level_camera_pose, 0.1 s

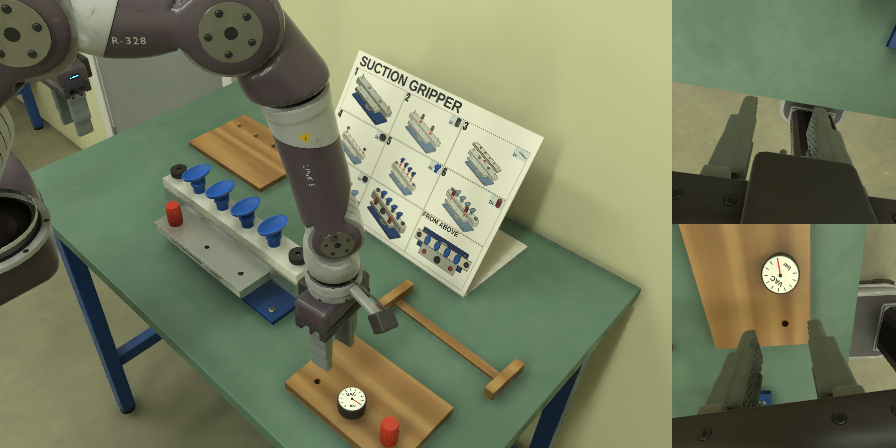R -3 707 561, 0 100 1, -61 1 -80, 40. L -466 626 1005, 0 100 0, 71 0 -70, 44. Base. Camera 838, 0 65 76, 100 0 0
R499677390500600501439501420040 L384656501500600500571500430044 B500500500

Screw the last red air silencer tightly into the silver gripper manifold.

R508679382500600501448501415040 L383656501
